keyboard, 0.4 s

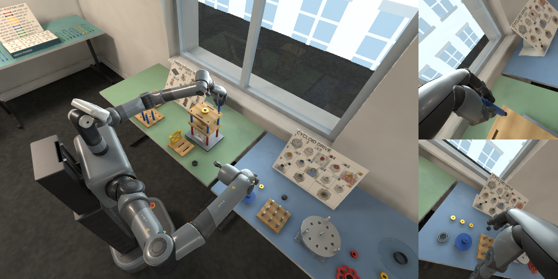R 177 903 473, 0 100 0, 85 0 52, 96, tips 17 -13 122, 29 106 123, 6 107 125, -18 107 121. L 90 872 991, 2 100 1, -95 2 -32, 7, tips 17 -34 123, 24 -56 125, 6 -58 125, -14 -43 56. Base. Camera 1207, 2 78 63, 100 -3 0

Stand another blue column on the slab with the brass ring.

L> d2 f9 s2 x7
